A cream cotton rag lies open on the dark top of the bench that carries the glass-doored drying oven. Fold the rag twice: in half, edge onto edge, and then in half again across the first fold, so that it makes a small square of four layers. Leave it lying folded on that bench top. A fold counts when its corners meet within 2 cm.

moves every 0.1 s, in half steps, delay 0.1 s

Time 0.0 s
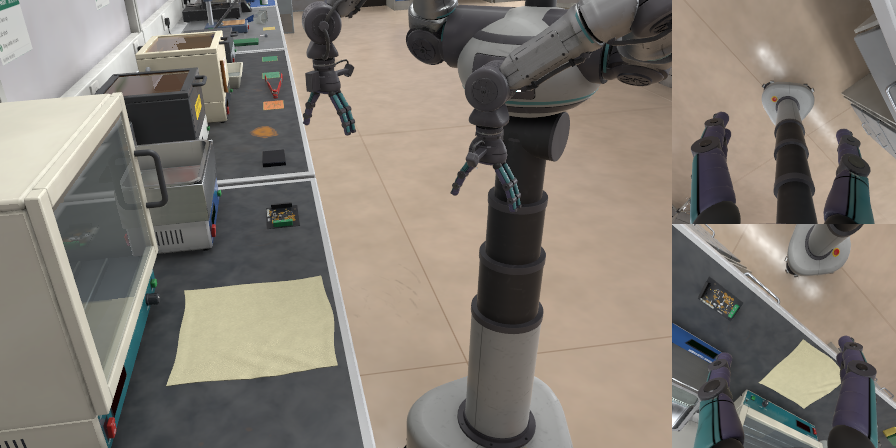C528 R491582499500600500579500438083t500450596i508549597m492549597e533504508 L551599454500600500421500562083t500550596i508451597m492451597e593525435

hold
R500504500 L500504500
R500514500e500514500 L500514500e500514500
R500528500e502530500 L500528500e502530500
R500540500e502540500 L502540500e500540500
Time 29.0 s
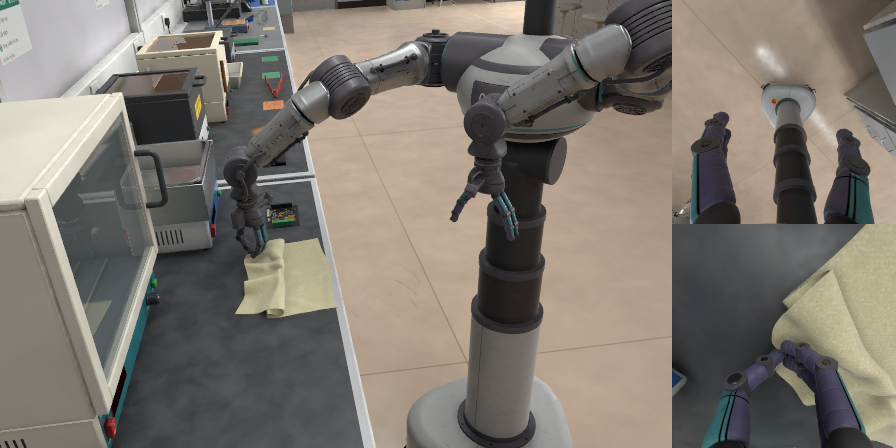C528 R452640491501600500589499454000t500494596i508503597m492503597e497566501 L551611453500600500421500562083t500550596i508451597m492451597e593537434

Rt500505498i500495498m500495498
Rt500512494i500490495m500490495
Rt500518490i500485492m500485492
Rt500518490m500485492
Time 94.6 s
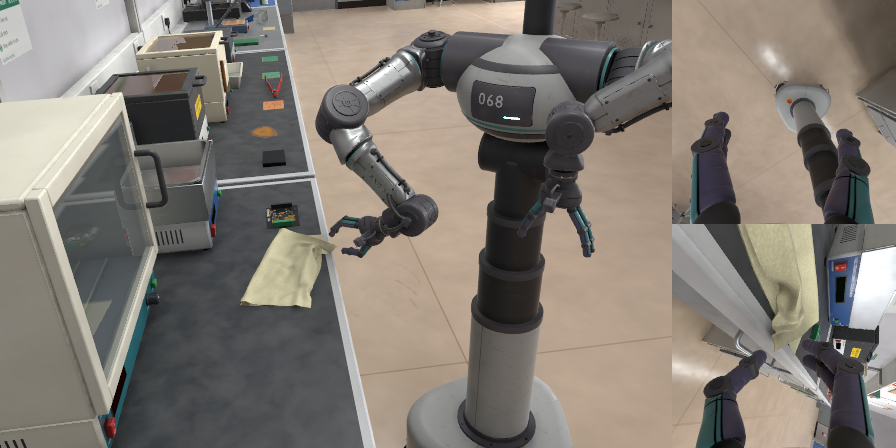C528 R493637492423549541457413523029t500480596i508520597m492520597e496580505 L574611439500600500421500562083t500550596i508451597m492451597e619538429

R483500512
R487494509
R489490505
R490490503
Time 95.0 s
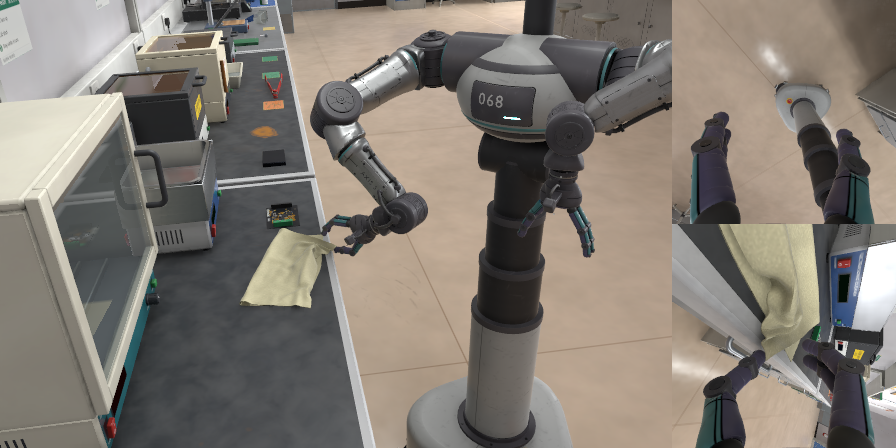C528 R490637494424550541456413523029t500479596i508520597m492520597e494578506 L574611439500600500421500562083t500550596i508451597m492451597e619538429

R488490501
R486494501
R482496500
Rt500507499
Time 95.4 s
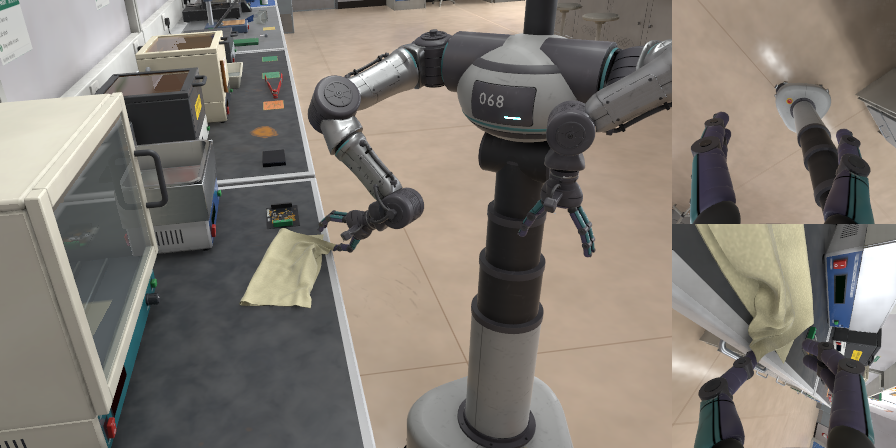C528 R488635494424551541455414523035t500474596i508520597m492520597e493577507 L574611439500600500421500562083t500550596i508451597m492451597e619538429

Rt500509499
Rt500511499
Rt500512499
Rt500514499
Rt500515499
R486502499t500516498
Rt500517498
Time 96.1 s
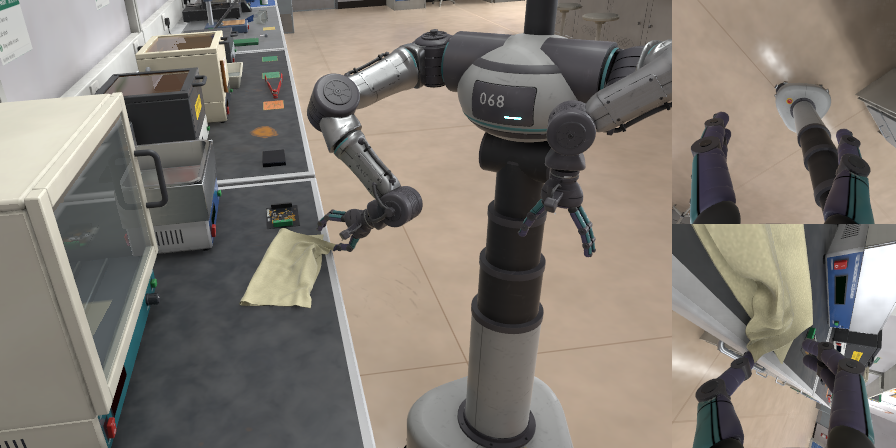C528 R488635494425551541454414522036t500473596i508520597m492520597e493576508 L574611439500600500421500562083t500550596i508451597m492451597e619538429

Rt500518498
Rt500519497
R490498499t500520497
R496496500t500521496
R500494500t500522496
R498494502t500511498e503490492
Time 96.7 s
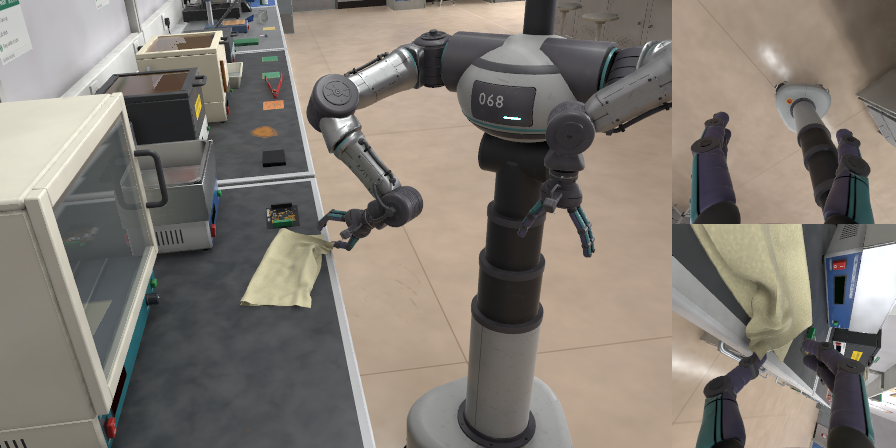C528 R488635494424551541455414523023t500486595i508520597m492520597e493576508 L574611439500600500421500562083t500550596i508451597m492451597e619538429

R498494500t500493502e503490492
R496498500t500488502e500494498
R492500499t500489502 L500500500
R492500499
